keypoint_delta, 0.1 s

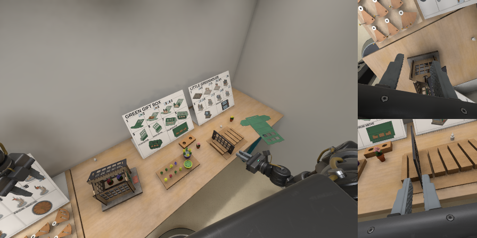R 355 723 422, -57 34 75, 80 0 60, 17. L -501 500 171, 0 100 0, 4 0 100, 44. Base. Head -20 46. Camera 795, 0 71 70, 100 0 0

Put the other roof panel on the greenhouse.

R490505511502500502502500502 L500500500 B500500500
